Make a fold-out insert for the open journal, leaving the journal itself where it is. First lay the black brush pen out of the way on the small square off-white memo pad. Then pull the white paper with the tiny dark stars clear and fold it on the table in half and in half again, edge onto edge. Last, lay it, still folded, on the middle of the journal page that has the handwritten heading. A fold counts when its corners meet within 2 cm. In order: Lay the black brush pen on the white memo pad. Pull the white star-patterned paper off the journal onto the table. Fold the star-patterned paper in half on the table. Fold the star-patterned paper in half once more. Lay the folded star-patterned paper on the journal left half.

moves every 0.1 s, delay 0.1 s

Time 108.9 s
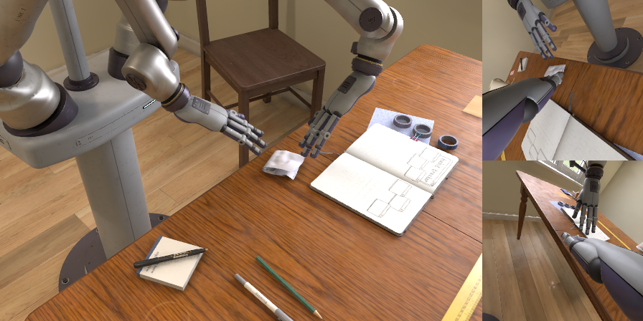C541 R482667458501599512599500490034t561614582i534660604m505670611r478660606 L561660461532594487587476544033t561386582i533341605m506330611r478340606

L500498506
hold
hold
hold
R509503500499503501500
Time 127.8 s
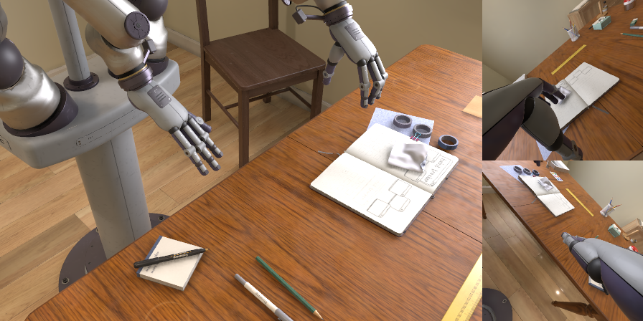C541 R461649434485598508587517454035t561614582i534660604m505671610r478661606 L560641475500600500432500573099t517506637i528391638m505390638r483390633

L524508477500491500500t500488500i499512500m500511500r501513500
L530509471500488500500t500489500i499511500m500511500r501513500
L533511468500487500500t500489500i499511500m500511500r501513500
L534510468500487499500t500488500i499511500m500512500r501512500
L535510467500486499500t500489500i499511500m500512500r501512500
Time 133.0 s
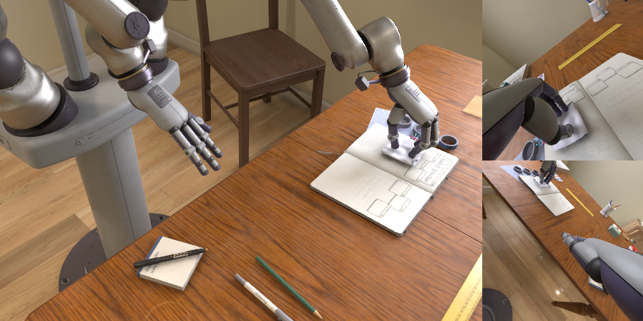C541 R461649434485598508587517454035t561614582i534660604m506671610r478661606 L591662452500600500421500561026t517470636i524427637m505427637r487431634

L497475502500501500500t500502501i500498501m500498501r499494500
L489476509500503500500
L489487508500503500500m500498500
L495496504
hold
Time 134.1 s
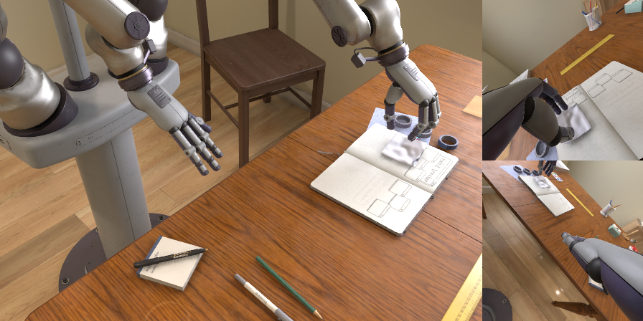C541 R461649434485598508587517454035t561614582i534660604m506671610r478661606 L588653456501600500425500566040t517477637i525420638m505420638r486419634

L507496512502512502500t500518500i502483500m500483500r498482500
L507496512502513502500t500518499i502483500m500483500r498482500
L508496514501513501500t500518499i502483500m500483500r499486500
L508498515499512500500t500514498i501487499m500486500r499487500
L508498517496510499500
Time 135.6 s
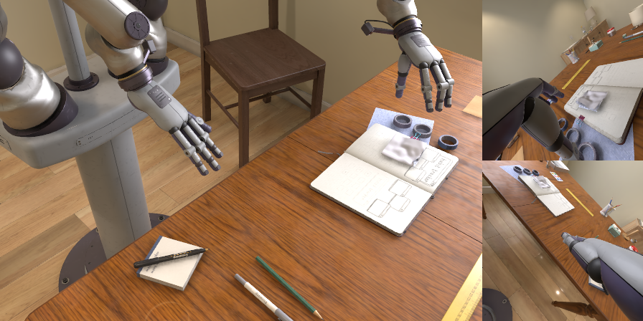C541 R461649434485598508587517454035t561614582i534660604m506671610r478661606 L602651482510594467470534589105t517513635i528385637m506384638r482384634

L504501509495503498500
L502501505
L500501501499500500500
L500500500
hold
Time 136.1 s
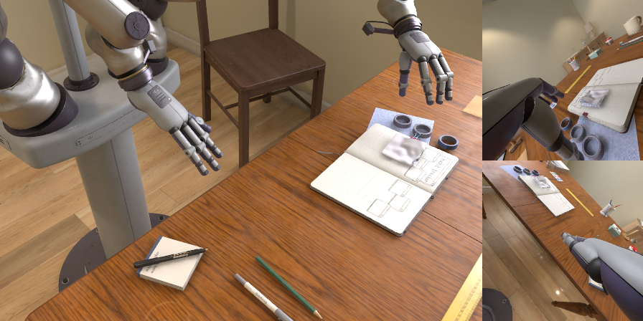C541 R461649434485598508587517454035t561614582i534660604m506671610r478661606 L603651485511591461475541588105t517513635i528385637m505384638r482384634

Lt500496501i500501500m500501500r500501500
L499500496502499501500t500488502i499506501m500507500r501507500
L497500491504498502500t500484501i499511501m500512500r501512500
L495499485507496503500t500487500i499513500m500512500r501511500
L494499481510493504500t500490500i499511500m500512500r501511500
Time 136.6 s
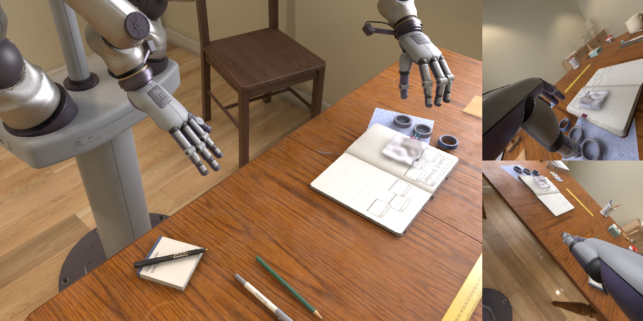C541 R461649434485598508587517454035t561614582i534660604m505671610r478661606 L602651482510594467470535589085t517497637i527396638m505395638r483395634

L492498476512493505500t500489500i499510500m500512500r501511500
L492498476513493505500t500486500i499511500m500512500r501511500
L493497475513493505500t500488500i499510500m500512500r501511500
L493498476512493505500t500490500i499510500m500512500r501512500
L493499476512493505500t500491500i499512500m500512500r501512500
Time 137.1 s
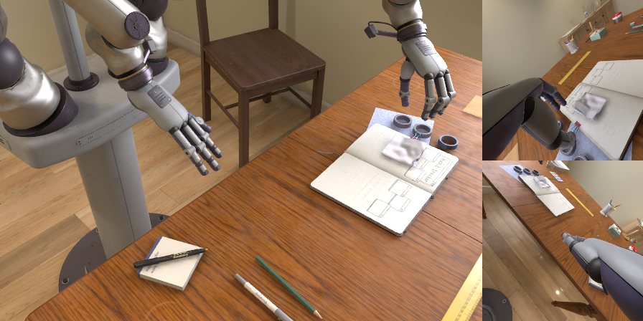C541 R461649434485598508587517454035t561614582i534660604m505671610r478661606 L599650471504599487457513589054t517482637i526411638m506412638r485410634

L494499477512492505500t500491500i499513500m500511500r501512500
L493502477510491504500t500496499i500505499m500503499r501507500
L493503477507489502500t500502500i500503500m500501500r500502500
L492504478505487501500t500499500i500502500m500502500r500502500
L492505479503486500500t501487497i499509498m500505499
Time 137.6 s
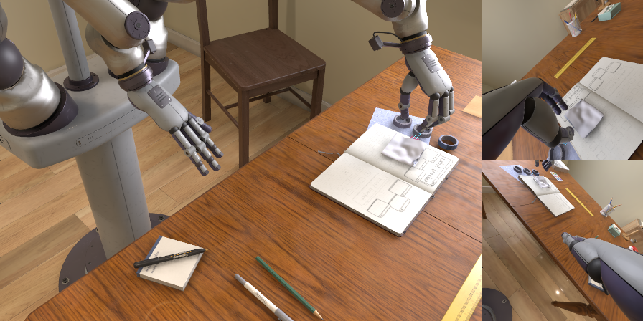C541 R461649434485598508587517454035t561614582i534660604m506671610r478661606 L594651458496600505439494579035t517475637i525424638m505423638r486422634

L492507480502485499500t500499500i500502500m500501500
L492508481502485499500t500501500i500499500m500501500
L494508484501488499500
L496508489501492499500
L498510494500495499500
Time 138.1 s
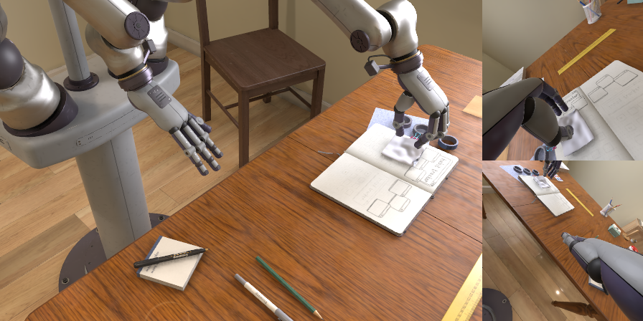C541 R461649434485598508587517454035t561614582i534660604m506671610r478661606 L591654449496600507423493563030t517472636i525425638m506425638r486424634

L499511497
L500513500
L501513500
L501514501
L500513501
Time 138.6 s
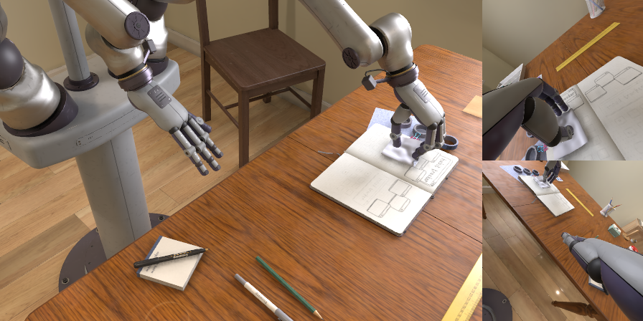C541 R461649434485598508587517454035t561614582i534660604m506671610r478661606 L591662448497600507421493561030t517472636i525425638m505426638r486424634

L500509501
hold
hold
L500501501
L500503502
L500504502
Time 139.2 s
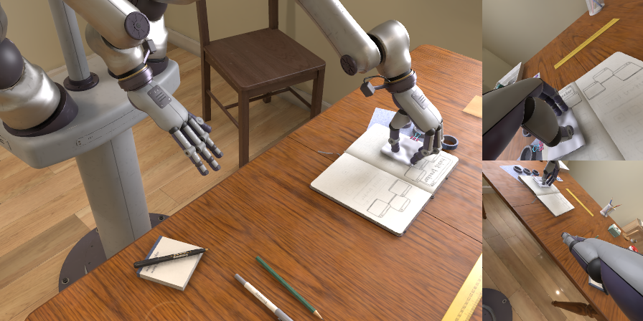C541 R461649434485598508587517454035t561614582i534660604m505671610r478661606 L591664449497600507421494561030t517472636i525425638m506426638r486424634

L499504502
L499505501
L500506501
L500507501501500501500t500498500i500501500r500505500
L499508501t500494499i500502500m500501500r501506500
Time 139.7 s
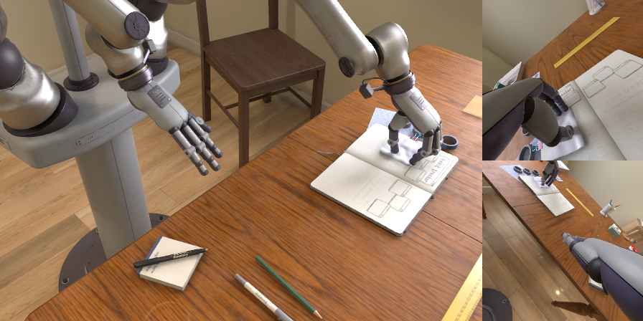C541 R461649434485598508587517454035t561614582i534660604m505671610r478661606 L591665449498600506421494561029t517472636i524426637m505427637r486425634

L499509501t500492499i500503500m500501500
L498510502m500501500
L498510502t500496499r500502500
Lt501497499
Lt500498500i500501500
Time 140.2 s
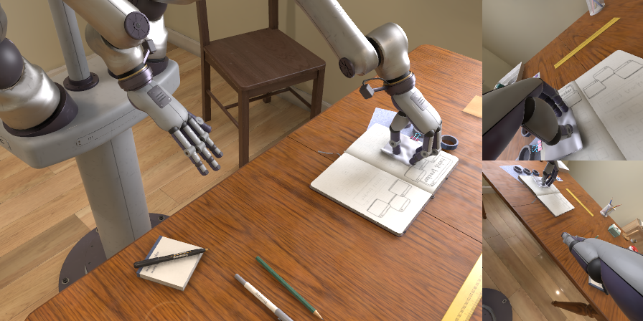C541 R461649434485598508587517454035t561614582i534660604m505671610r478661606 L591665449498600506421495561025t516470636i524428637m506428637r487431634

Lt500499500
Li500500501
Lr500501500
Lt500499500
Lm500500501
hold
L498505503r500501500
L497500503
L498495501
L499489500t500499500i500501500m500501500r500501500
L499483501
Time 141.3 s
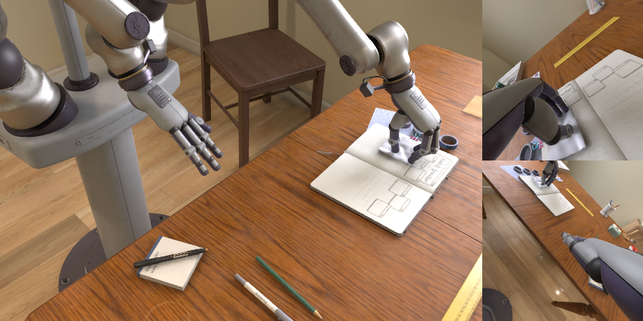C541 R461649434485598508587517454035t561614582i534660604m506671610r478661606 L591664449497600507421493561025t516470637i524428638m506428638r487433634

L499480503t500502500i500497500m500497500r499491500
L499479504m500496500
L499481504
L499488502
hold
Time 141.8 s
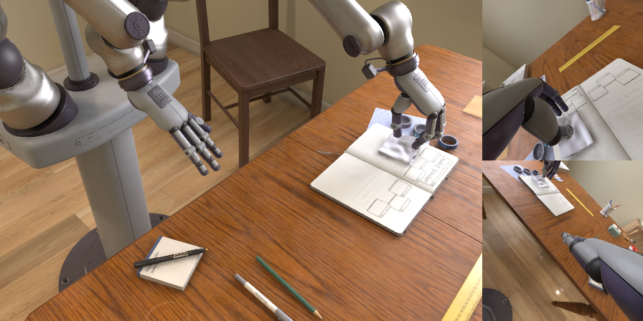C541 R461649434485598508587517454035t561614582i534660604m505671610r478661606 L590654451497600507421493561029t516471637i525425638m506425638r486425634

hold
hold
Lt500502500i500498500m500501500
Lt500510502i501489502m500509496r500505498
Lt500524502i502475502m500519486r501518492
Lt501532500i503470500m500529476r503534476
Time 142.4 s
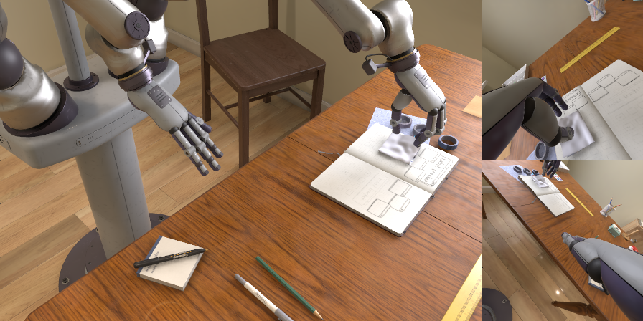C541 R461649434485598508587517454035t561614582i534660604m505671610r478661606 L590653451497600507421493561041t516482639i526413640m505435633r487431631

Lt501531497i503473497m500527468r502534465
Lm500518476r502524470
Lt500509498i501492498m500507487
Lm500503494r500505490
Lr500503492
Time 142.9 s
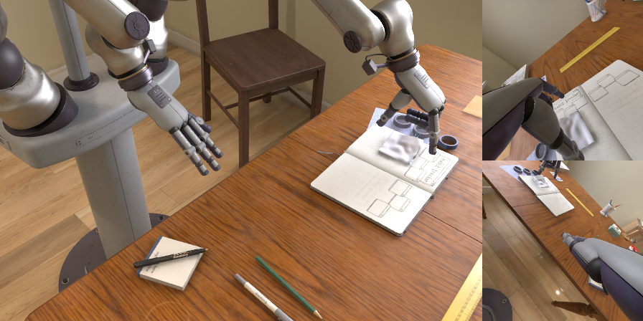C541 R461649434485598508587517454035t561614582i534660604m506671610r478661606 L590653451497600507421493561072t517512636i528386637m506462600r489468594

L500500501500498500500t500495501i499509501
L500501501499495500500t500489501i499515501
L500501502499490499500t500487501i499514501r500500499
L501502503499486499500t500488500i499511500
L501502503499484499500t500489500i499511500
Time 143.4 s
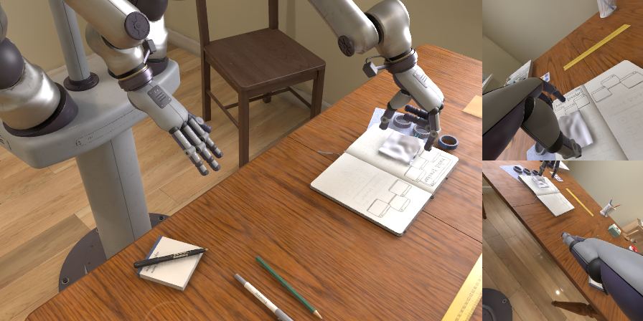C541 R461649434485598508587517454035t561614582i534660604m506671610r478661606 L590654452497600506415494552052t517500637i527400638m505463598r489469588

L502502504499483498500t499489500i499510500
L501502503499482498500t500488500i499511500
L501502503498482499500t500489500i500504500
L501502503498482499500t500497500i499505500
L501503504499482498500t500498500
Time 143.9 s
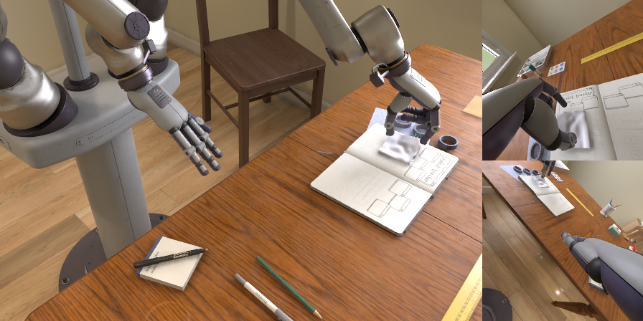C541 R461649434485598508587517454035t561614582i534660604m505671610r478661606 L591655454498600502402498518028t517483637i526414639m505463598r489469588

L501503503499483498500i500503500
L501502502499484499500t500490499i499511498m500501497r500501497
L501505502500487500500t500500499i500501500m500501500r500500501
L500510502500493500500t499500500i500498500m500500501r500500501
L500510501t500503500
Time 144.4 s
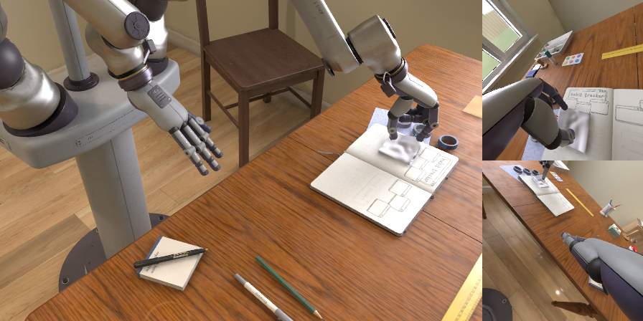C541 R461649434485598508587517454035t561614582i534660604m505671610r478661606 L591658455499600500400499493022t516481636i525419638m506464598r489470588

hold
hold
hold
L500501501500496499500
L499502503500493498500
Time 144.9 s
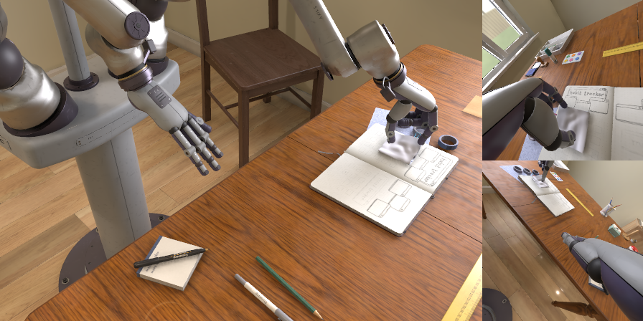C541 R461649434485598508587517454035t561614582i534660604m505671610r478661606 L592659455500600500400500492024t516481636i525417638m505464599r489470588

L499503503501491497500
L499503503501491497500
L500505501500495498500
L501508501500498499500
L501510501
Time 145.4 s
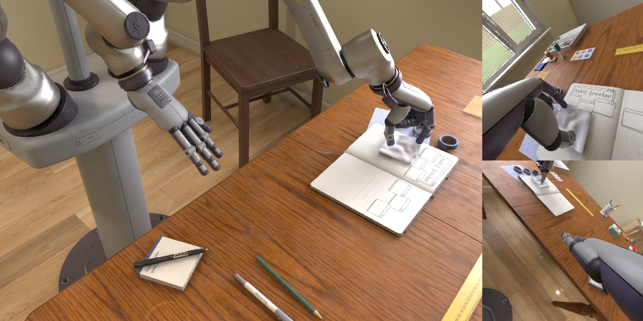C541 R461649434485598508587517454035t561614582i534660604m505671610r478661606 L592661456504600501402504479024t516481636i525417638m506464599r489470588

L501509501
L501508500
L500508500
L500507500
L500506501
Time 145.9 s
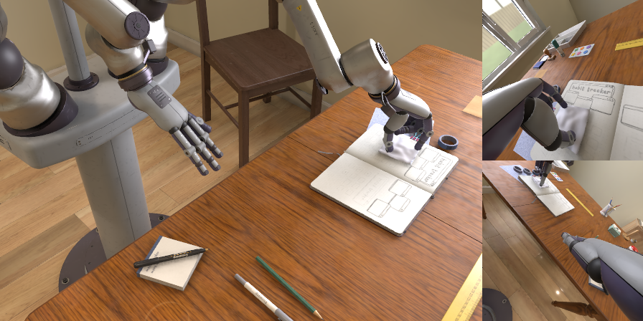C541 R461649434485598508587517454035t561614582i534660604m506671610r478661606 L592665456504600501402504479024t516481636i525417638m505464599r489470588

L500506501
hold
Lt500500501
hold
hold
L501506501500500503500
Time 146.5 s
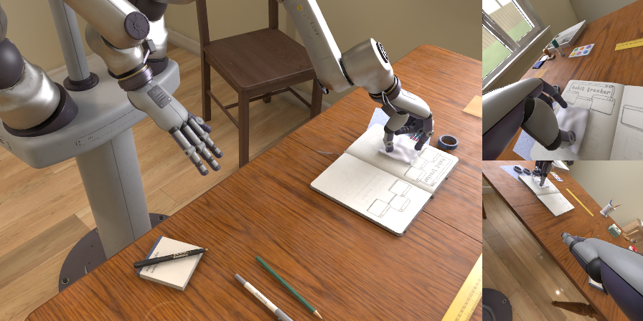C541 R461649434485598508587517454035t561614582i534660604m505671610r478661606 L592665456504600500402504479024t516481637i525417638m506464599r489470588

L502506501499500506500
hold
Li500499500
hold
Lt501499500i500498500
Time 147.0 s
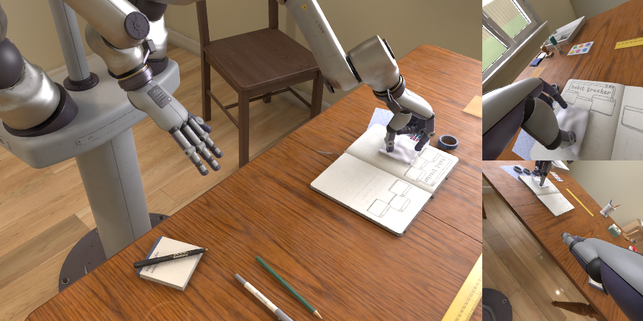C541 R461649434485598508587517454035t561614582i534660604m505671610r478661606 L592665457499600499402499479025t516482637i525418638m505464599r489470588

Lt501498500
Li500497501
L499505500t501496500i500501501
Lt500494500i499503501
L500505500i500505500
L501505499t500497499i500502499
Lt502482496i499517496m500501497r500500497
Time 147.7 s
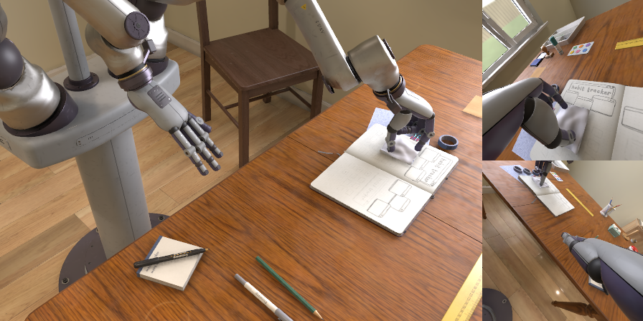C541 R461649434485598508587517454035t561614582i534660604m505671610r478661606 L593665456500600499402499479022t516480637i525420638m505464599r489470588

L500505499t503468492i497529491m500502495r500502495
Lt504463488i497535487m500502495
L500505500t504472491i498523491m500502495r500501495
Lt503486496i499510497m500502495r500501495
Lt502496500i500501501m500502495r500501495
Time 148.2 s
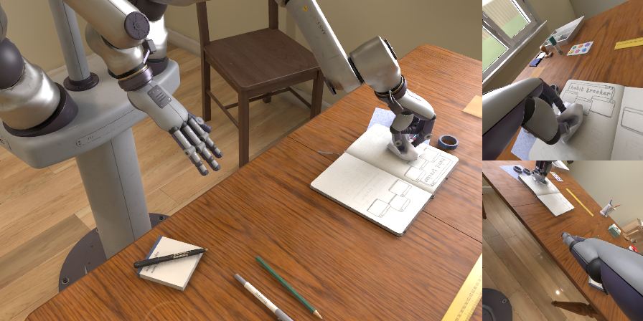C541 R461649434485598508587517454035t561614582i534660604m505671610r478661606 L593666456499600499402499479000t516459633i523442633m506466593r489471582

Lt501500501i500498502m500502495r500501495
Lt500501501i500497502m500502495r500501495
Lt500502502i500496502m500501495r500501495
Lt500502502i500495502m500501495r500500496
Lt500503501r500499498
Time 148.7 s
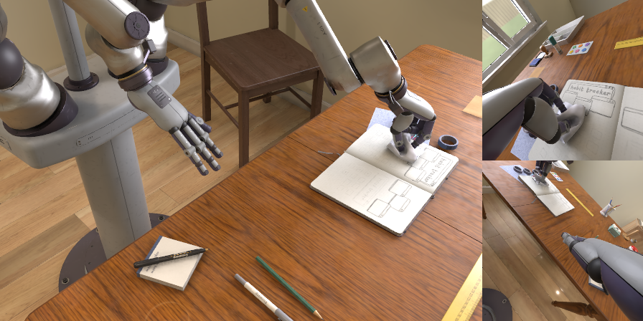C541 R461649434485598508587517454035t561614582i534660604m506671610r478661606 L593666456499600499402499479000t516461634i523440635m505467588r489473575

Lt501507501i501492502m500500501r500499503
Lt500515502i501484503m500498505r500498510
L499505500t500519502i502480502m500497508r500497512
Lt500518502i502480502m500496510r500498510
Lt501516501i502481502m500498508r500499507
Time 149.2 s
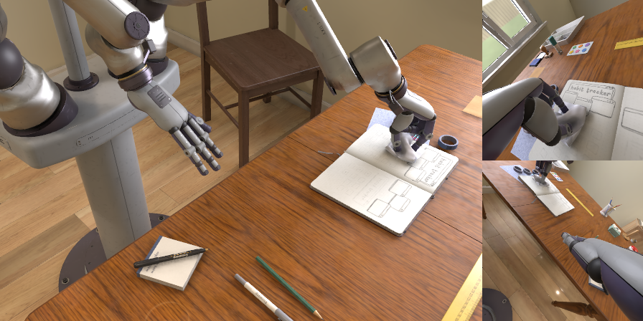C541 R461649434485598508587517454035t561614582i534660604m505671610r478661606 L593666456499600499402499479008t516472636i524428637m505465592r489470583

L499505501t501515500i502483501m500499505
Lt501512500i502483501
Lt500511500i501483501
Lt500510501i501486501
Li501486501
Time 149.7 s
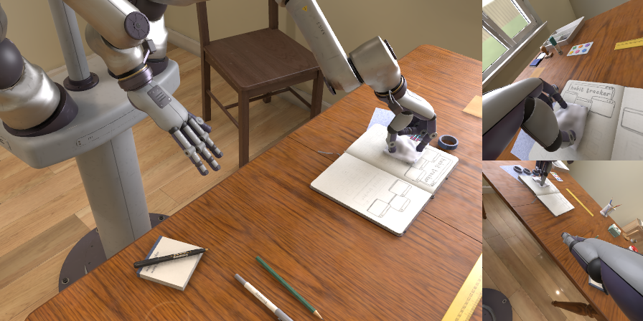C541 R461649434485598508587517454035t561614582i534660604m505671610r478661606 L593666456499600499402499479024t517481636i525418637m506464598r489470589

hold
Li501488501
Lt500499500i500499500r500500499
Lt500493500i499507500m500501497r500501496
Lt500487498i499513498m500502495r500502495
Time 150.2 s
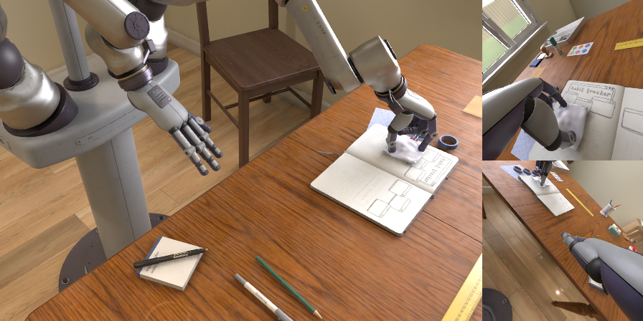C541 R461649434485598508587517454035t561614582i534660604m506671610r478661606 L593665456500600499402499479026t517482637i526415638m505464598r489470588

L499502501i499513498m500502495r500501495
L499498501i499509499m500502495r500501495
L499493500t501497500i500503500m500502495r500501495
L500490500t500500501i500499501m500502495r500501495
L500490500t500502501i500498501m500501495r500501495
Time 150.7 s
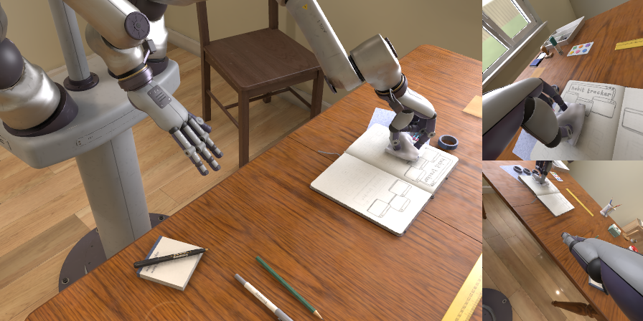C541 R461649434485598508587517454035t561614582i534660604m505671610r478661606 L593664456499600499402499479006t517469635i524427637m506467591r489472581

L500489500t499508501i500494501m500496509r500497509
L500483499t500511501i501491501r500497510
L500483499t500510501r500497509
L500490500m500499503r500499503
hold
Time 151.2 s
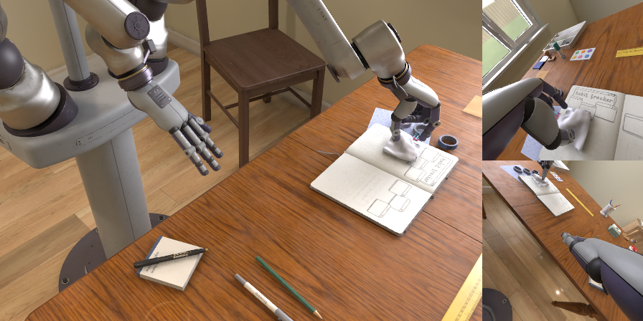C541 R461649434485598508587517454035t561614582i534660604m506671610r478661606 L593656456499600499402499479024t517481637i525417638m506464598r489469587

hold
L500494502500504501500t500502500i500497500
L501489504500509501500t500508500i501492500
L503486506500513501500t500513500i501487500
L503488508500516501500t500517500i502484500
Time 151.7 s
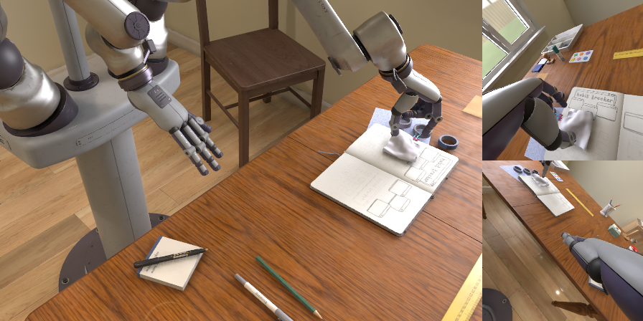C541 R461649434485598508587517454035t561614582i534660604m505671610r478661606 L593653457498600500401498488032t517486637i526411638m505464598r489469588

L503491509499517501500t500518500i502483500
L503495509499517501500t500518499i502483500
L504497509500517500500i501488499
L504497510500517500500
L504498510500517501500
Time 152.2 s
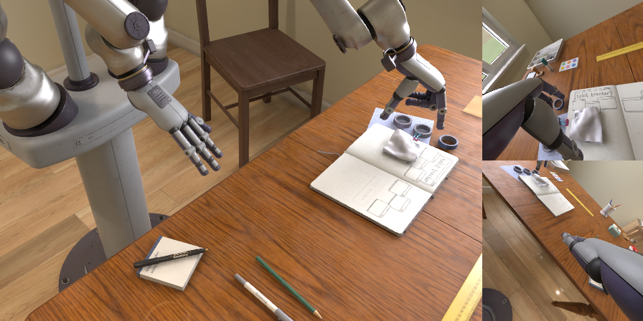C541 R461649434485598508587517454035t561614582i534660604m506671610r478661606 L595650462496600501402496520069t516511636i528387638m505464598r489469588

L504497509500517501500
L504498509500518500500
L503498510500518500500
L504498510500517500500
L504499509500517501500
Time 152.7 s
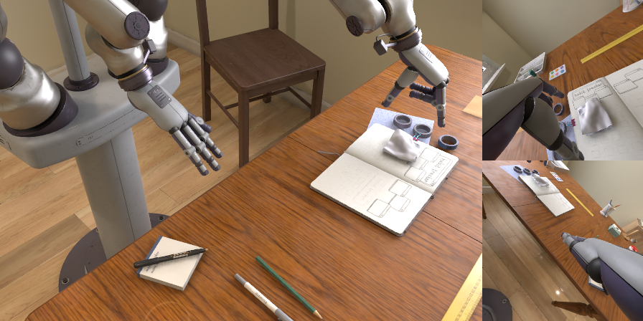C541 R461649434485598508587517454035t561614582i534660604m506671610r478661606 L597648468496600503414495551071t516512636i528386638m505464598r489469588

L503499508500518501500
L503499509499518500500
L503499510498517499500
L503501511496516498500
L504501513492514496500
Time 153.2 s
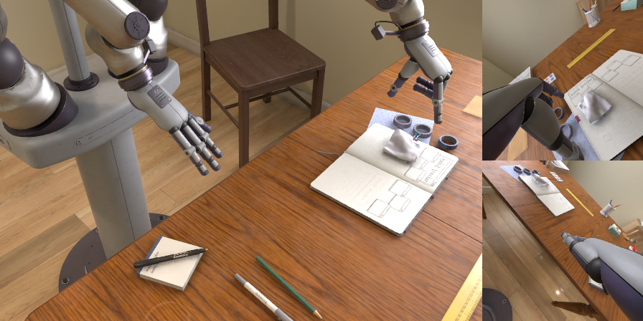C541 R461649434485598508587517454035t561614582i534660604m505671610r478661606 L599648472497600503433496574071t516512636i528386638m505464598r489469588

L504501514489512494500
L504502515488511494500
L504504515488511494500
L505503514488511494500
L504504514488511494500
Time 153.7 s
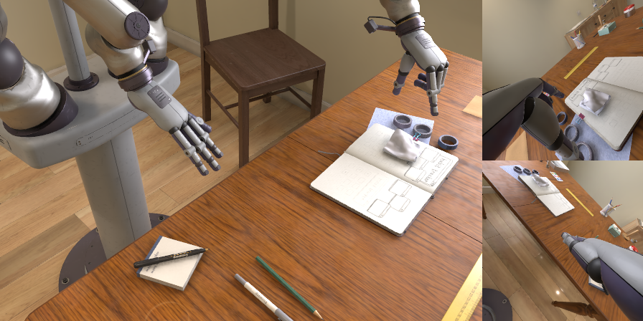C541 R461649434485598508587517454035t561614582i534660604m505671610r478661606 L601649480507598482455520587071t516512636i528386638m506464598r489469588

L504505514488511494500
L504504513489510495500
L503503509491508496500
L502502506494505498500
hold
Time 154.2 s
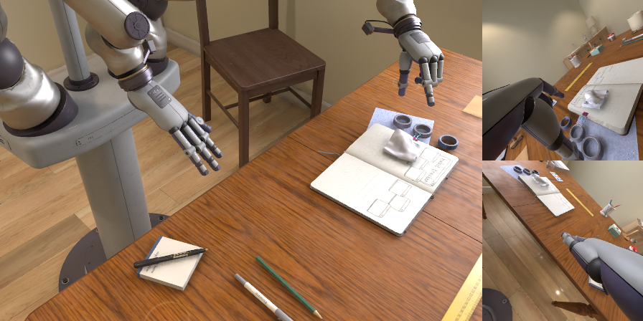C541 R461649434485598508587517454035t561614582i534660604m506671610r478661606 L603651485512592462473540588071t516512636i528386638m506464598r489469588

L500501501499501500500
hold
hold
L497500493504499501500t500493501i500502501
L494500485508499502500t500488501i499508501
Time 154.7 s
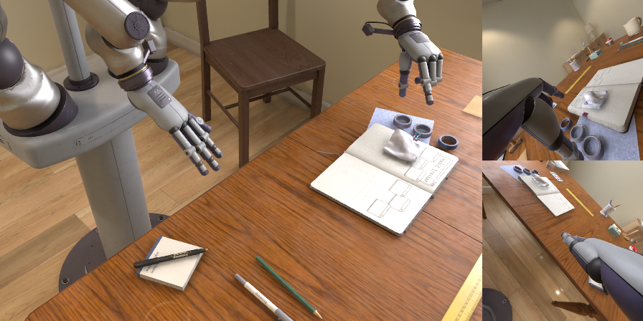C541 R461649434485598508587517454035t561614582i534660604m506671610r478661606 L603651485511591460475541588071t516512636i528386638m505464598r489469588

L490500475511499503500t500485501i499511501
L488502470514498505500t500488500i499511500
L487502467515498505500t500489500i499509500
L488502470514498504500t500488500i499510500
L490503474512498503500t500486500i499510500
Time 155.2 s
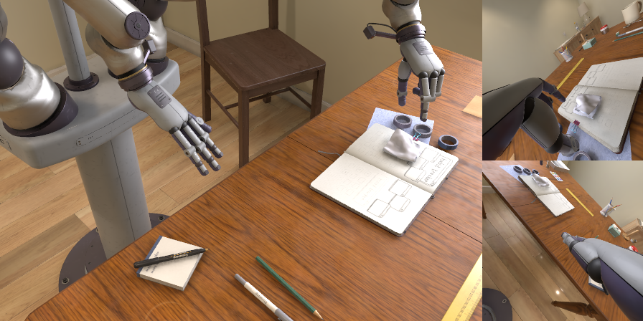C541 R461649434485598508587517454035t561614582i534660604m506671610r478661606 L598652472504598483469517594043t517492637i527401639m505464598r489469588

L492505480509498502500t500489500i499509500
L493508484506499501500t500491500i499509500
L493509485504499501500t500492500i499511500
L493511486503499501500t500492500i499512500
L494511488502499501500t500501499i500504499
